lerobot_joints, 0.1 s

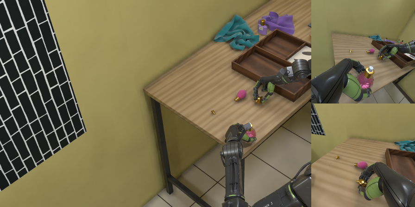R joints 73 51 -91 93 -117 29 -112, 577 -160 27, 2 54 -84, 100 -5 0, 14, tips 15 33 124, 23 62 125, 5 61 124, -10 43 55, -22 42 50. L joints 33 40 -49 105 64 -37 49, 478 33 34, -13 -78 -62, -99 17 0, 49, tips 16 -15 124, 24 -78 125, 6 -80 125, -10 -43 56, -22 -42 51. Torso joints 387. Base. Camera -341 1044 1484, 59 -42 -69, -66 -74 -12
{"right_j1.pos": 72.7, "right_j2.pos": 51.0, "right_j3.pos": -91.4, "right_j4.pos": 92.6, "right_j5.pos": -117.5, "right_j6.pos": 29.1, "right_j7.pos": -112.2, "right_grip.pos": 15, "right_thumb_x.pos": 15.3, "right_thumb_y.pos": 32.7, "right_thumb_z.pos": 123.5, "right_index_x.pos": 23.4, "right_index_y.pos": 61.9, "right_index_z.pos": 124.6, "right_middle_x.pos": 5.5, "right_middle_y.pos": 61.4, "right_middle_z.pos": 123.9, "right_ring_x.pos": -9.9, "right_ring_y.pos": 43.2, "right_ring_z.pos": 55.5, "right_little_x.pos": -22.1, "right_little_y.pos": 42.3, "right_little_z.pos": 50.5, "left_j1.pos": 33.0, "left_j2.pos": 40.3, "left_j3.pos": -48.6, "left_j4.pos": 105.1, "left_j5.pos": 63.7, "left_j6.pos": -37.5, "left_j7.pos": 49.5, "left_grip.pos": 51, "left_thumb_x.pos": 15.8, "left_thumb_y.pos": -14.6, "left_thumb_z.pos": 124.5, "left_index_x.pos": 23.9, "left_index_y.pos": -77.8, "left_index_z.pos": 125.3, "left_middle_x.pos": 6.2, "left_middle_y.pos": -79.9, "left_middle_z.pos": 125.5, "left_ring_x.pos": -9.7, "left_ring_y.pos": -43.1, "left_ring_z.pos": 55.7, "left_little_x.pos": -21.8, "left_little_y.pos": -41.6, "left_little_z.pos": 51.0, "t1.pos": 386.5, "forward.pos": 0.0, "left.pos": 0.0, "turn_left.pos": 0.0}

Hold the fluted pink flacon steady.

{"right_j1.pos": 72.4, "right_j2.pos": 50.8, "right_j3.pos": -91.5, "right_j4.pos": 92.4, "right_j5.pos": -117.7, "right_j6.pos": 28.9, "right_j7.pos": -112.2, "right_grip.pos": 0, "right_thumb_x.pos": 16.5, "right_thumb_y.pos": 45.4, "right_thumb_z.pos": 119.2, "right_index_x.pos": 22.4, "right_index_y.pos": 56.3, "right_index_z.pos": 122.8, "right_middle_x.pos": 5.4, "right_middle_y.pos": 54.5, "right_middle_z.pos": 121.0, "right_ring_x.pos": -10.1, "right_ring_y.pos": 42.6, "right_ring_z.pos": 55.9, "right_little_x.pos": -21.8, "right_little_y.pos": 42.4, "right_little_z.pos": 50.6, "left_j1.pos": 33.1, "left_j2.pos": 40.3, "left_j3.pos": -48.6, "left_j4.pos": 105.1, "left_j5.pos": 63.7, "left_j6.pos": -37.5, "left_j7.pos": 49.5, "left_grip.pos": 36, "left_thumb_x.pos": 16.8, "left_thumb_y.pos": -42.6, "left_thumb_z.pos": 118.5, "left_index_x.pos": 22.4, "left_index_y.pos": -63.8, "left_index_z.pos": 123.2, "left_middle_x.pos": 5.5, "left_middle_y.pos": -64.5, "left_middle_z.pos": 121.6, "left_ring_x.pos": -9.8, "left_ring_y.pos": -43.4, "left_ring_z.pos": 55.6, "left_little_x.pos": -21.1, "left_little_y.pos": -40.8, "left_little_z.pos": 51.7, "t1.pos": 386.5, "forward.pos": -0.2, "left.pos": -0.2, "turn_left.pos": 0.0}
